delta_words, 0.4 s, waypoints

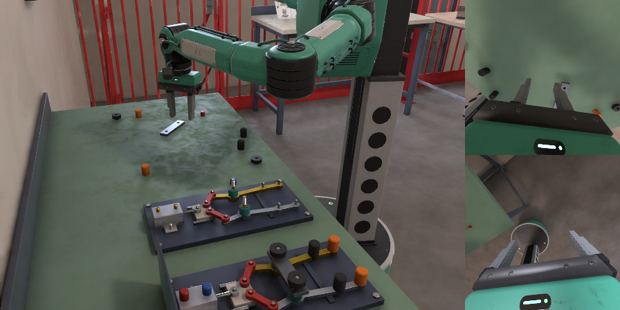R -87 253 1712, 1 100 0, 3 0 100, 110. L -144 443 1088, 0 100 0, -93 0 36, 48. Base. Camera 1397, 0 47 88, 100 0 0

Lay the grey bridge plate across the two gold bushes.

R down 1 away 1 tipaway 0 L left 42 down 22 away 93 cw 2 B500500500
